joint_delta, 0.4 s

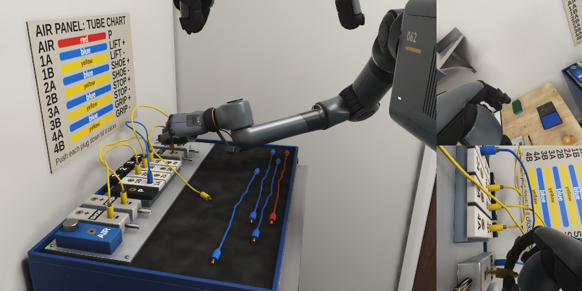R joints -3 48 -18 101 -27 -32 29, 610 -410 67, 54 -58 -61, 84 43 33, 1, tips 18 33 108, 25 56 109, 6 45 65, -14 42 57. L joints 71 128 -44 114 -63 73 -164, 422 331 441, 0 0 -100, -100 0 0, 96, tips 17 13 122, 29 -106 123, 6 -107 125, -18 -107 121. Torso joints 796. Base. Camera 460 652 453, 1 -94 -35, -100 -1 0

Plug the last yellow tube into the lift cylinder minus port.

R505496501488497509501499t502506498i499495497m500500500r500500500 B500500500
